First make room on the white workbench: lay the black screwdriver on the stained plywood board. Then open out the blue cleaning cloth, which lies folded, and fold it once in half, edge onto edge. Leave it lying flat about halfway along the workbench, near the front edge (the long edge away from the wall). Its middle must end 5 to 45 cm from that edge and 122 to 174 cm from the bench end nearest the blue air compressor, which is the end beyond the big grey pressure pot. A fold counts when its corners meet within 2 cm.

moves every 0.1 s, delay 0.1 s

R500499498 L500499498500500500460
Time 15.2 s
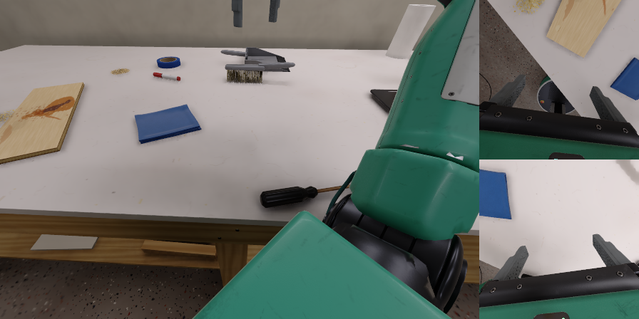C543 R513517394500600500574500567110e583490339 L376514327500600499575500566110e390499244

L508502497501503500500
L520506496503508499500
L533509495505514498500
R500498498 L543512494506519498500
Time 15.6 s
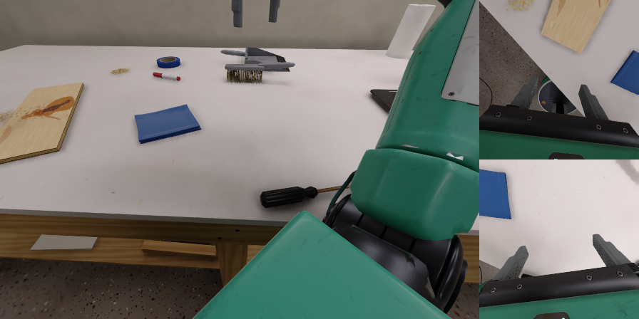C543 R513517394500600500574500567110e583490339 L380516326501600501578499562070e388499241

L551515493507522498500e485505483
L553516493507523497500e487506486
L554515492507523497500e489508492
L553515493507523497500e490510497
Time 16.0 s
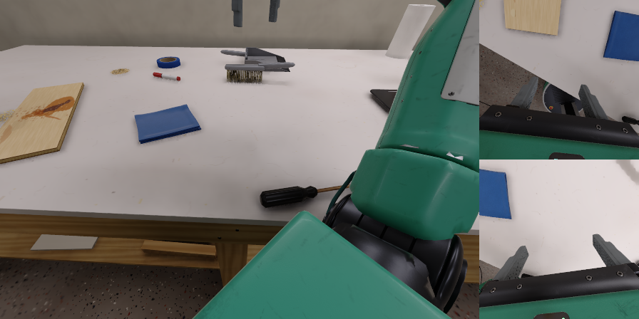C543 R513517394500600500574500567110e583490339 L400522324505599510593492535070e381501233

L553515493507523497500e492510500
L553515492507523497500e494510503
L554515492507523497500e496512507
L555515492507523497500e498512511
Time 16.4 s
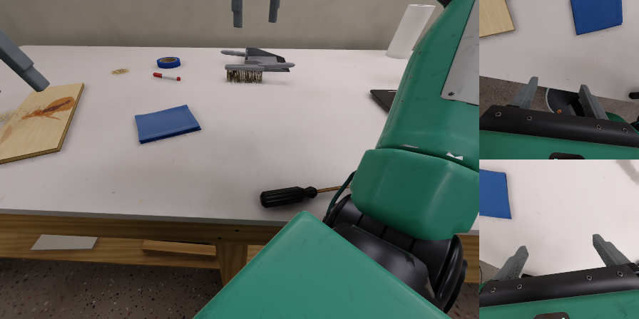C543 R513517394500600500574500567110e583490339 L426529321514597518599486496070e378505232

L554515493506523497500e500512514
L554515493507523497500e501512516
L554515492507523497500e502512518
L554515491507523497500e505512520
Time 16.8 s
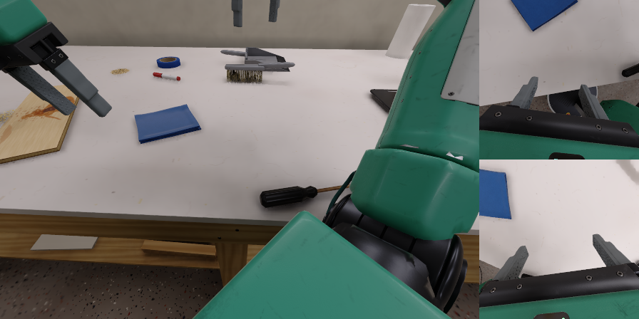C543 R513517394500600500574500567110e583490339 L446535318523595521593485466070e377509237

L554516491507523497500e507513523
L553515492507523497500e509514525
L553515492507523497500e512513527
L553515491507522497500
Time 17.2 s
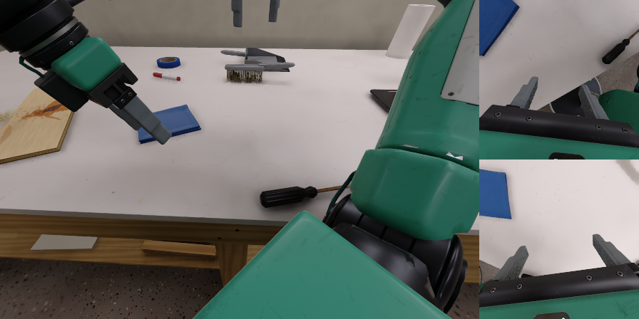C543 R513517394500600500574500567110e583490339 L472543315535591520572487432070e381514246

L553515490507522497500
L553515490507523498500
L552515491507523498500
L551514491507522497500e525513529
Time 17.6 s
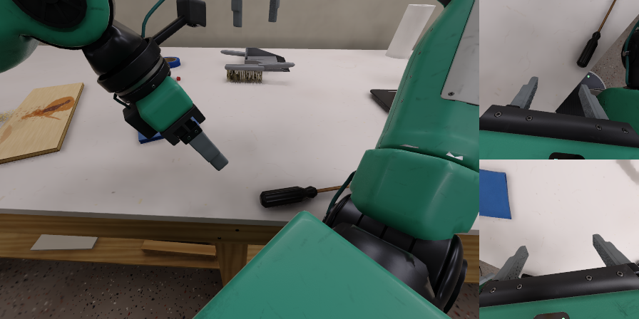C543 R513517394500600500574500567110e583490339 L495550311544588516545493411070e388519259

L547516492506519497500
L542519493505516498500
L532521496503510499500
L522521499501504499500
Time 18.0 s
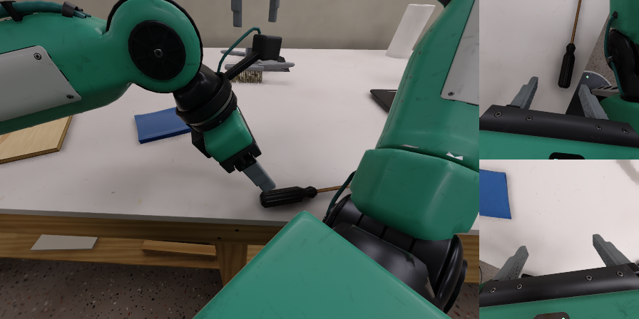C543 R513517394500600500574500567110e583490339 L514558308551586510520500402070e399525270

L511515500
hold
L500500498501500500500
hold
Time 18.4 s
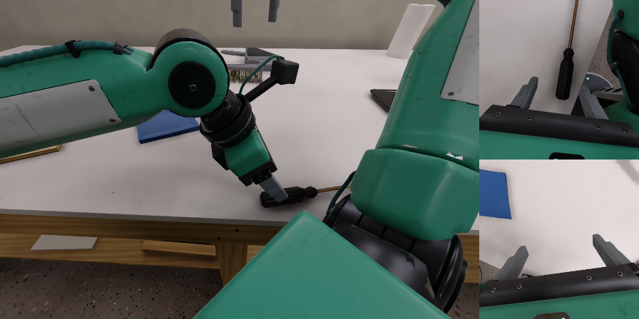C543 R513517394500600500574500567110e583490339 L518563308551585509518500402070e403528274

hold
L503502495
L507507490500501500500
L510513490
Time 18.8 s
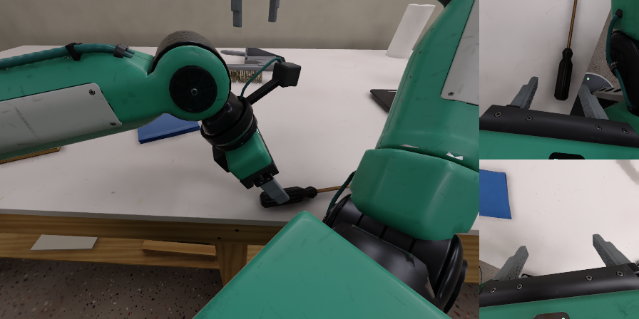C543 R513517394500600500574500567110e583490339 L519564307551585510518500402070e403528274

L511516495e506504505
L511517499e508504506
L510516500e509506507
L507512500e506505505
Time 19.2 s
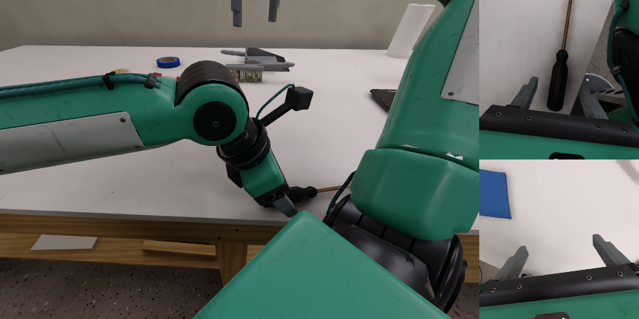C543 R513517394500600500574500567110e583490339 L524571306551585509517500401070e406529276

hold
L500500499500500500500
L500499499500500500460
L500500499500500500460
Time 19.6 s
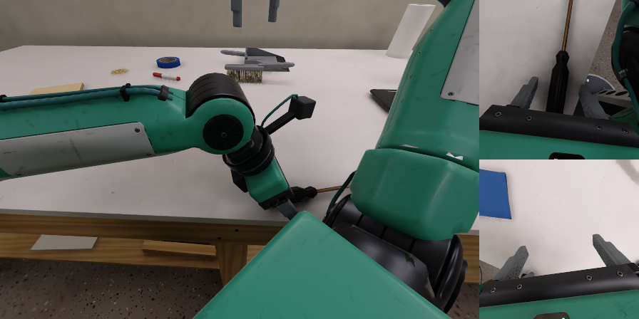C543 R513517394500600500574500567110e583489339 L525573306551585509517500401069e407530277

L500499498500500500460
L500499498500500500462
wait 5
L500498498
hold
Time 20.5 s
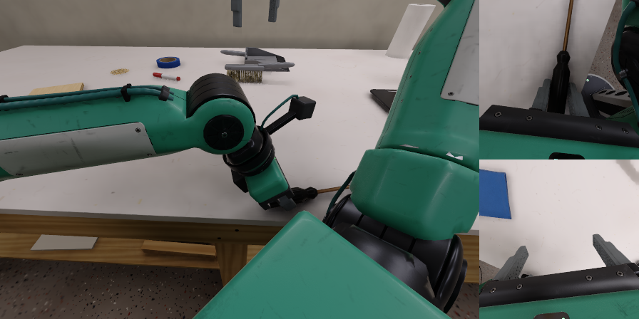C543 R513517394500600500574500567110e583489339 L525573306551585509517500401029e407530277

hold
L498497498
L493488497
L487477496
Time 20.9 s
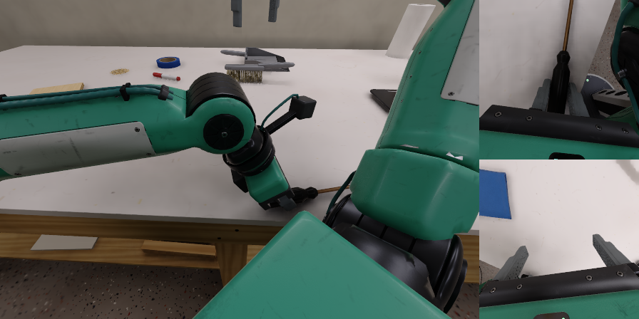C543 R513517394500600500574500567110e583489339 L525573306551585509517500401029e407530277

L481465495
L477458495
L473459501500496500500e483485483
L468468508499491500500e482485481
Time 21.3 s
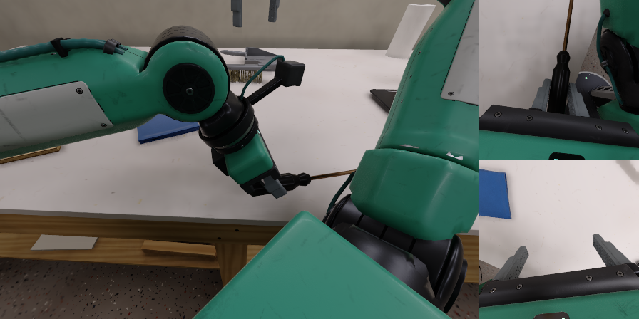C543 R513517394500600500574500567110e583489339 L518559304551585509517500401029e401527273

L460482515499486501500e477492479
L453493519499483501500e473497477
L449498519498482501500e473500476
L448499519498482501500e474500475
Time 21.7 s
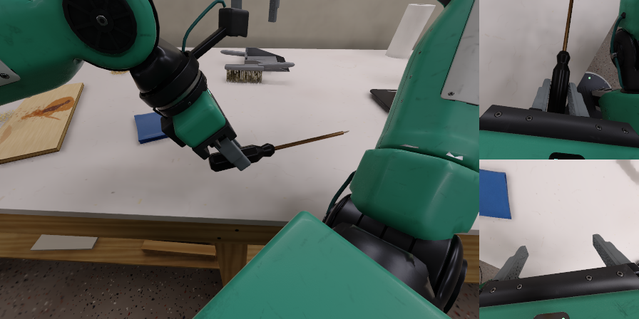C543 R513517394500600500574500567110e583490339 L501551311548586517535499406029e392522263

L449499520499482501500e477500476
L449499520499482501500e480500478
L449499519499482501500e482500479
L448499519498482501500e485499480
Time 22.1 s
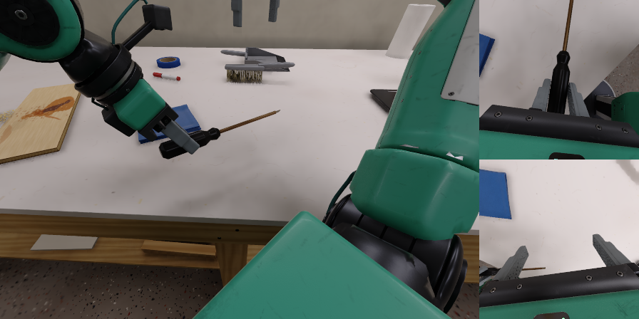C543 R513517394500600500574500567110e583490339 L479551320541587527559497419029e381522253

L448499519498482501500e487499482
L449499519499482501500e489500484
L449498519499482501500e491499486
L448499519499482501500e493499488
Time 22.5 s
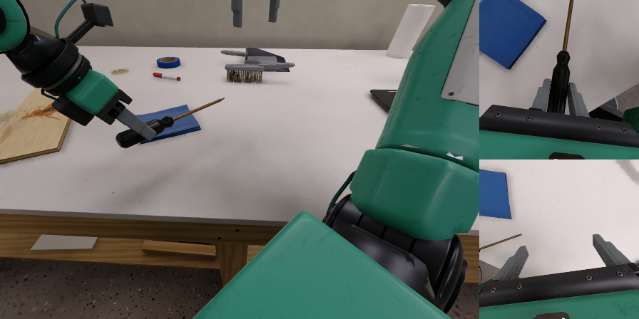C543 R513517394500600500574500567110e583490339 L457551329532588534578495438029e375522245

L449499518499482501500
L448499518499481501500
L447498519499482501500
L448499518498482501500e500497498
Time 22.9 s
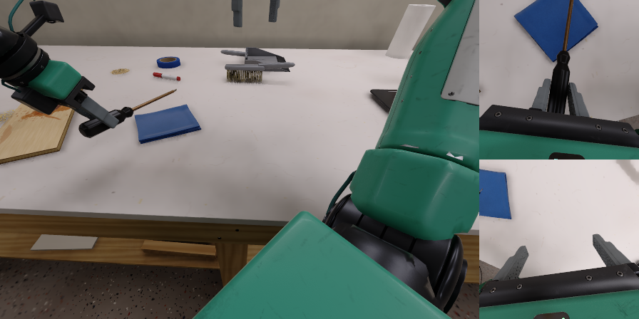C543 R513517394500600500574500567110e583490339 L434551338521590539592495462029e373521240

L448499518498482502500e502496500
L449498518499482502500e502498502
L449498518499482501500e503500505
L448498518499482501500e505499508
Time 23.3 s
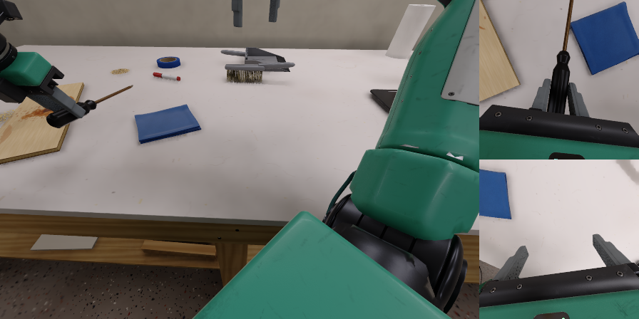C543 R513517394500600500574500567110e583490339 L412552347508591540599496488029e373521240

L447499517499482502500e507499511
L448499517499482502500e509500514
L450499517499482501500e511501518
L450499517499483501500e513503521
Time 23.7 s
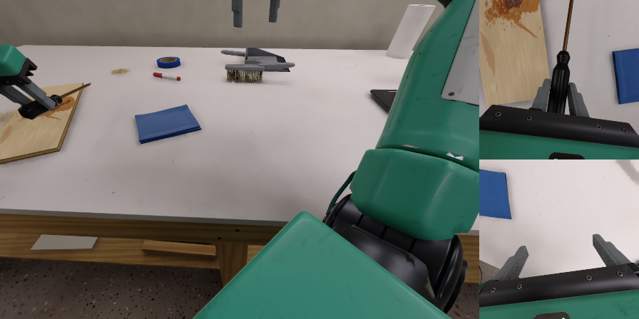C543 R513517394500600500574500567110e583490339 L392552354498592539599497511029e375520243

L455504515499485501500e513506522
L462511513499487502500e512509521
L478518508500492502500e505511513
L493521502e498511504
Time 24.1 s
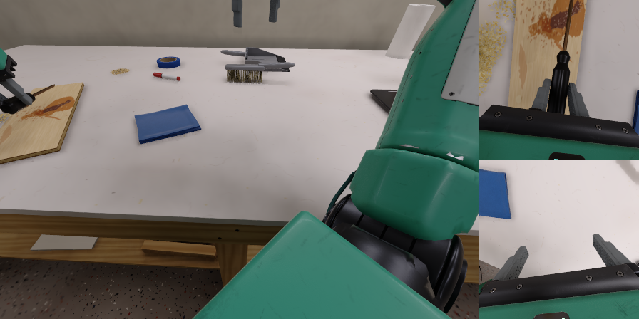C543 R513517394500600500574500567110e583490339 L369554362487593534593499537029e380522251

L500513499
L501503498
hold
hold
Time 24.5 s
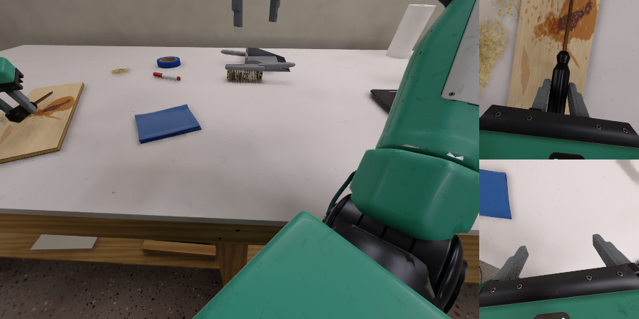C543 R513517394500600500574500567110e583490339 L367560363485593534592500539029e379525252

L500500499
L500501499500499499500
L501503499
L501504499
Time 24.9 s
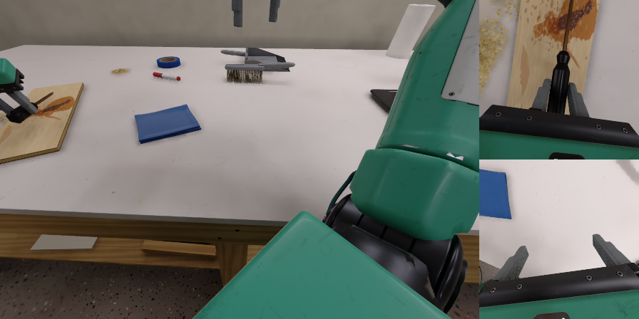C543 R513517394500600500574500567110e583490339 L367561363486593534592500540029e379525252

L500505499
L500504498
L501504498
L501504498
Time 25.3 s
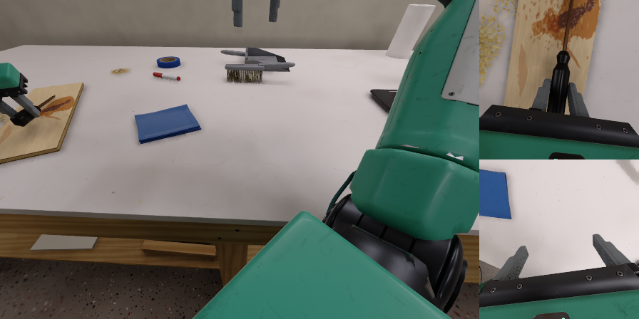C543 R513517394500600500574500567110e583490338 L368563363486593534592499540029e379526252

L500505498
L500505498
L500505498
L500505499500500500500
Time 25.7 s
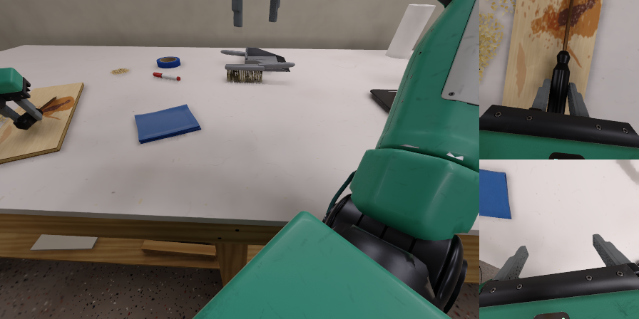C543 R513517394500600500574500567110e583490339 L368566363485593535592499540029e378527251

L500499499
hold
hold
hold
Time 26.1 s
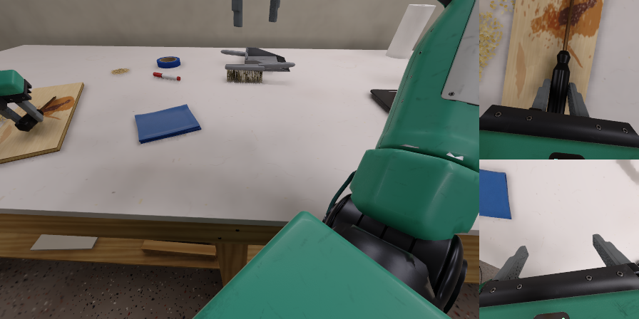C543 R513517394500600500574500567110e583490339 L368566363486593534592499540029e378528251

hold
hold
L500502499503500502500
L500505498505500503500
L500504497504500502500
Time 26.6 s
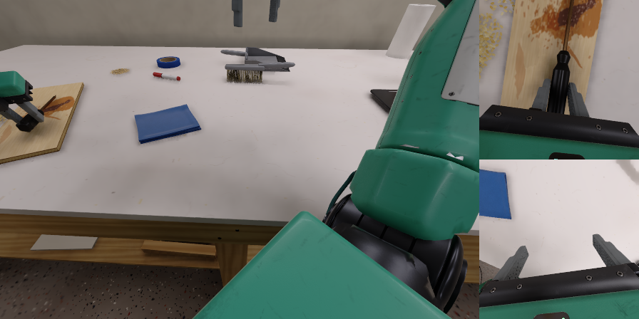C543 R513517394500600500574500567110e583490338 L368567363484592537592500540029e377528250

L500500498502500500500
hold
hold
L500499498501500500500
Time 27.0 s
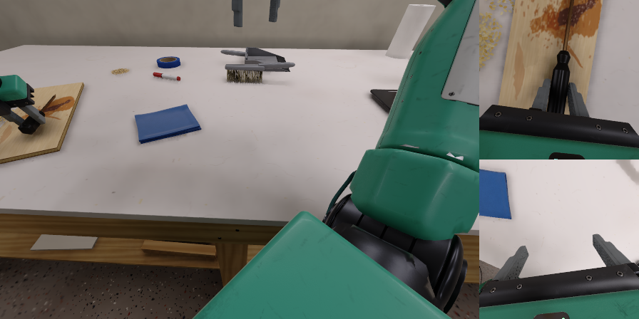C543 R513517394500600500574500567110e583490339 L368568363483591539592500540029e375528248

L499500498503500502500
L499501498506500503500
L500502498507500503500
L500502498506500502500
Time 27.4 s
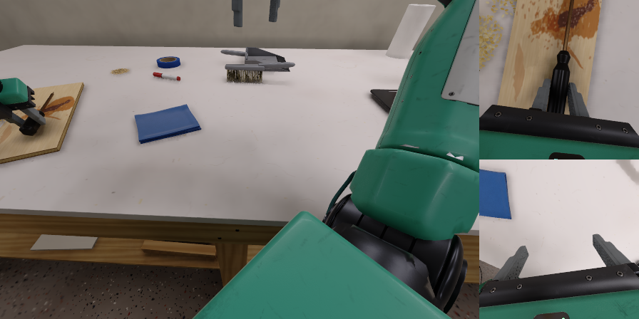C543 R513517394500600500574500567110e583490338 L368569363481588544592500540029e373529246

L500503499504500502500
L500504499
L501505499
L500499498
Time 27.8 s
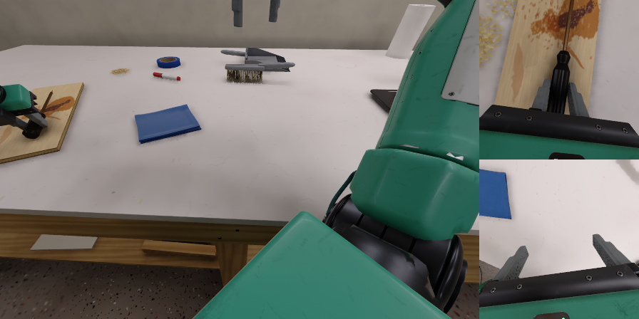C543 R513517394500600500574500567110e583490339 L367570363479585548592500540029e371530243

hold
L500498499
hold
hold
hold
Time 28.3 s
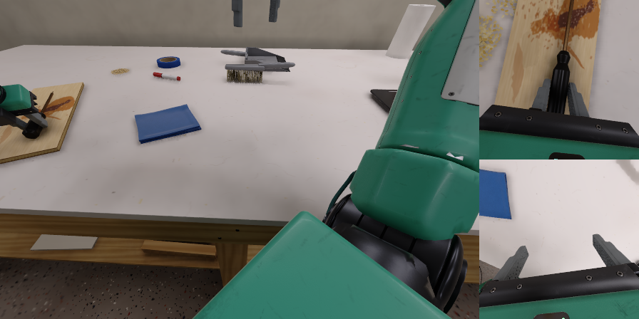C543 R513517394500600500574500567110e583490339 L368570363479585548592500540029e371530243

L500499498500500500516
hold
R500499498500500500465 L500499499500500500507
R494503496500496500500 L501493498
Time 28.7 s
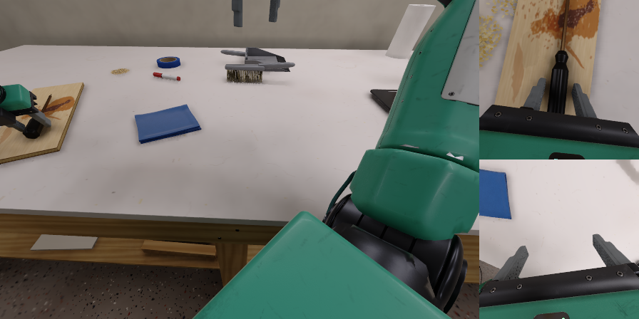C543 R513517394500600500574500567110e583490339 L368570363479585548592500540050e371530243

R485509493500491500500 L501483497500500500520
R474516490500485500500 L502473494
R465522487500480500500 L504467490
R460526485500477500500 L507465483e501482489
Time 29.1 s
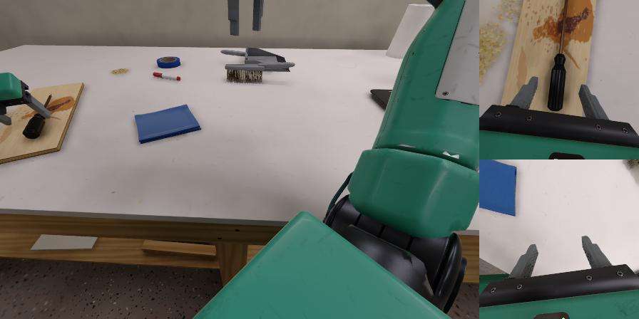C543 R505522391500600500562500578075e581490340 L368562362479585548592500540070e372527243

R458527484501475500500 L511465475
R458527484501475501500 L514467470
R458527484500475501500 L516468468
R458527485500476500500e471510519 L514474472
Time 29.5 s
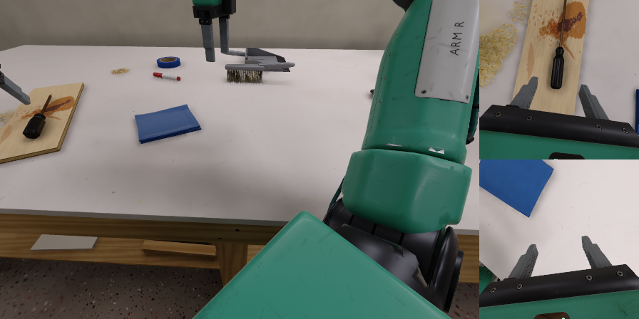C543 R487535385500600500530500595075e572491345 L373548352478585548592500540070e371520235

R458527485500476500500e469515521 L510480479
R457528486500475501500e468519522 L506488487
R458528486500475501500e467519520
R459528485500476500500e465514515 L501498498
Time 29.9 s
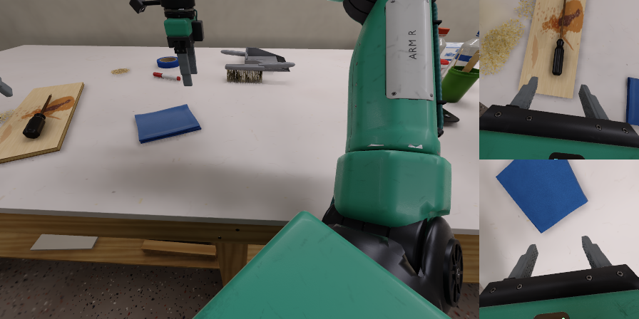C543 R469547380500600500493500600075e560496353 L377541344479585548592500540070e370515229

R461527485500477500500
R466528487500480501500
R475530490500485501500
R485530494500491501500
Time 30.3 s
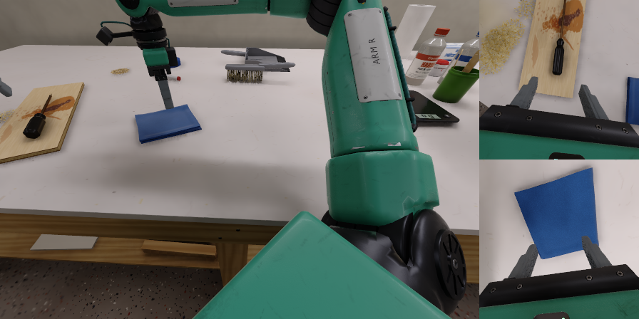C543 R453559374500600500462500593075e547501358 L377541344479585548592500540070e370515228

R494526497500496500500
R500517499
R501507499
R501500499500500501500
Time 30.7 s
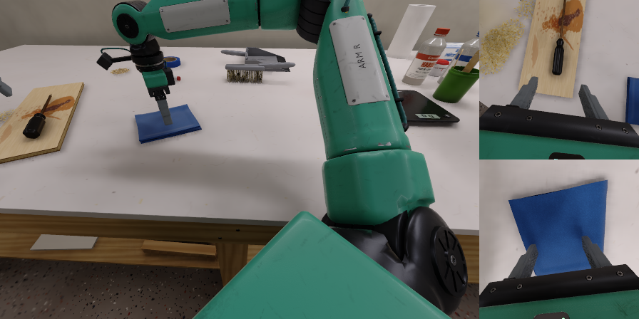C543 R450569373501600500457500590075e542504360 L377541344479585548592500540070e370515228

hold
R500499499
R500499499
hold
R501498498
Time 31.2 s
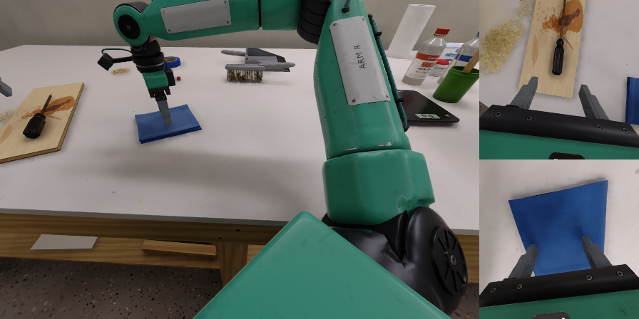C543 R450569373500600500457500590075e543505361 L377541344479585548592500540070e370515228

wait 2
R500499499
R500500499
R500503499
R500505499
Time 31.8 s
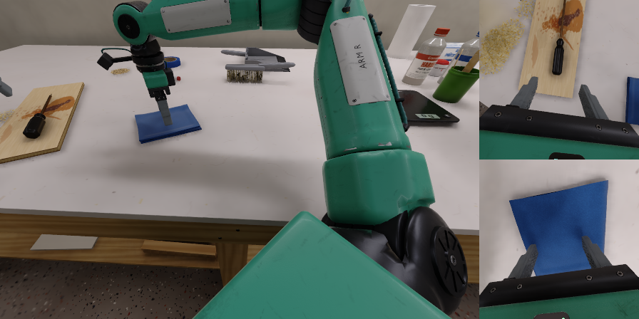C543 R450569373500600500457500590075e543505360 L377541344479585548592500540070e370515228

R501505499
R501504499
R500504499
R500505499
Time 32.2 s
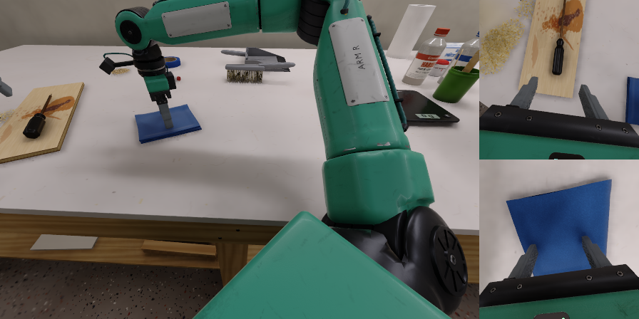C543 R450571373500600500457500590075e543505361 L377541344479585548592500540070e370515228

R500505499
R501505499
R501506499
R500498499
